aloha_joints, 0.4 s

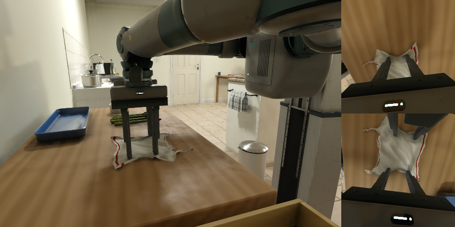R joints 92 4 -98 86 -85 74 -17, 578 130 21, -2 15 -99, 99 15 0, 58. L joints 92 49 -98 111 89 -84 -19, 563 260 18, 0 0 -100, 99 15 0, 55. Torso joints 675. Base. Camera 539 742 235, -10 -96 -24, -99 11 -2
[1.609, 0.850, -1.707, 1.946, 1.552, -1.465, -0.327, 0.43, 1.607, 0.071, -1.706, 1.508, -1.485, 1.290, -0.303, 0.45, 0.675, 0.000, 0.000, 0.000]

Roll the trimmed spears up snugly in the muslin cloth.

[1.606, 0.843, -1.715, 1.943, 1.548, -1.453, -0.322, 0.41, 1.584, 0.074, -1.689, 1.504, -1.485, 1.258, -0.323, 0.43, 0.677, 0.000, 0.000, 0.000]
